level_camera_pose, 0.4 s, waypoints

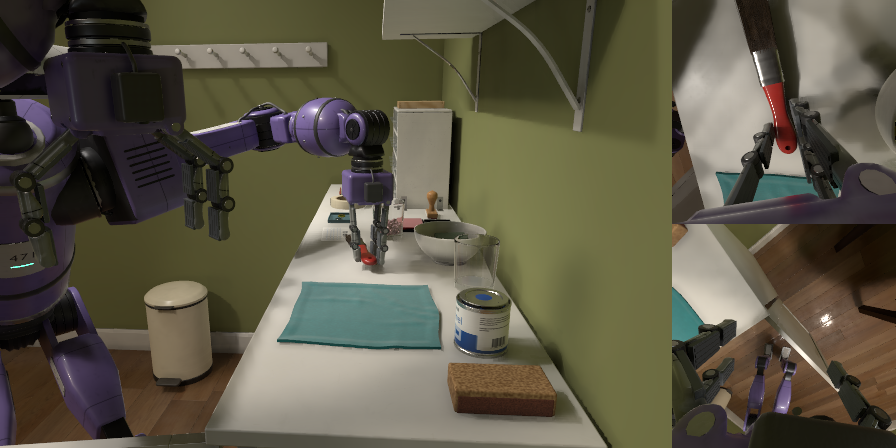R -183 132 431, 0 100 0, -76 0 -65, 128. L 61 312 978, 0 100 -1, 98 0 17, 29. Camera 348, 0 25 97, 100 1 0
R454533358500600500424500435128 L515578494500600499598500517029

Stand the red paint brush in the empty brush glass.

L532548479507592461598500518000
